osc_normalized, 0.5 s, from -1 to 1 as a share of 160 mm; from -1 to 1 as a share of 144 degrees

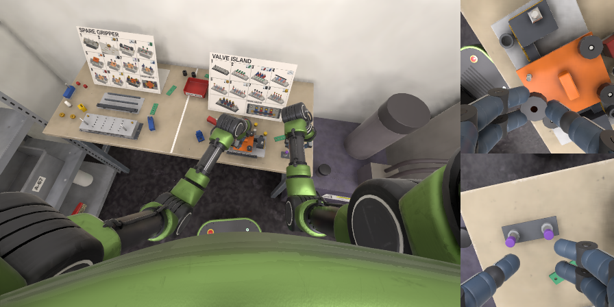R 465 -332 130, 0 0 -100, 34 94 0, 32, tips 0 -25 145, 12 24 147, -12 24 147. L 504 -82 133, 0 0 -100, 68 -73 0, 14, tips 0 15 145, 12 -16 147, -12 -15 146. Base. Head -4 67. Camera 92 -6 965, 39 -3 -92, -7 -100 0

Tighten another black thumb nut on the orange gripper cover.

[-0.001, -0.002, 0.000, 0.000, 0.000, 0.000, 0.50, 0.000, 0.000, 0.000, 0.000, 0.000, 0.000, 0.000, 0.000, 0.000, 0.030, 0.130, -0.088, 0.015, 0.022, 0.015, 1.00, 0.000, 0.000, 0.000, 0.000, 0.000, 0.000, 0.000, 0.000, 0.000, 0.001, 0.002, 0.000, 0.000, 0.000]
